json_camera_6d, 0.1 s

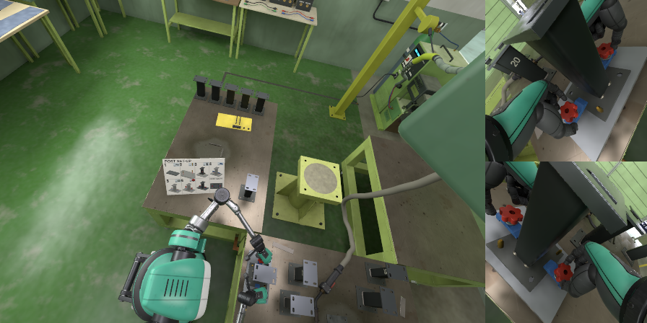R 91 777 1208, -14 52 84, 98 -3 17, 16, tips 8 25 123, 17 67 125, 6 45 63, -10 43 56, -22 42 51. L 121 636 1301, -14 52 84, -75 -61 25, 35, tips 15 -12 124, 15 -81 125, 6 -44 74, -10 -41 66, -21 -39 59. Base. Camera 1475, 14 -52 -84
{"right": {"position": [0.091, 0.777, 1.208], "rotation": [-0.113, -0.854, 0.507, 0.984, -0.027, 0.174], "gripper": 0.016, "thumb": [0.008, 0.025, 0.123], "index": [0.017, 0.067, 0.125], "middle": [0.006, 0.045, 0.063], "ring": [-0.010, 0.043, 0.056], "little": [-0.022, 0.042, 0.051]}, "left": {"position": [0.121, 0.636, 1.301], "rotation": [-0.643, 0.596, -0.482, -0.752, -0.610, 0.250], "gripper": 0.035, "thumb": [0.015, -0.012, 0.124], "index": [0.015, -0.081, 0.125], "middle": [0.006, -0.044, 0.074], "ring": [-0.010, -0.041, 0.066], "little": [-0.021, -0.039, 0.059]}, "base": [0.000, 0.000, 0.000]}

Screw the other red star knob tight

{"right": {"position": [0.091, 0.779, 1.208], "rotation": [-0.095, -0.853, 0.513, 0.986, -0.009, 0.168], "gripper": 0.001, "thumb": [0.029, 0.066, 0.105], "index": [0.022, 0.031, 0.109], "middle": [0.006, 0.045, 0.063], "ring": [-0.010, 0.043, 0.056], "little": [-0.021, 0.041, 0.051]}, "left": {"position": [0.123, 0.635, 1.302], "rotation": [-0.441, 0.728, -0.525, -0.887, -0.442, 0.133], "gripper": 0.035, "thumb": [0.015, -0.012, 0.124], "index": [0.015, -0.082, 0.125], "middle": [0.007, -0.043, 0.073], "ring": [-0.010, -0.040, 0.066], "little": [-0.021, -0.039, 0.060]}, "base": [0.000, 0.000, 0.000]}
